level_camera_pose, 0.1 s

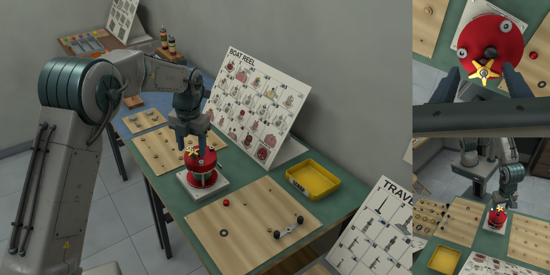R -74 589 716, -1 100 -1, 88 0 -47, 61. Camera 731, -3 61 79, 100 5 0
R481647429499600499588500453061

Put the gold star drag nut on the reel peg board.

R482647429500600499557500418061
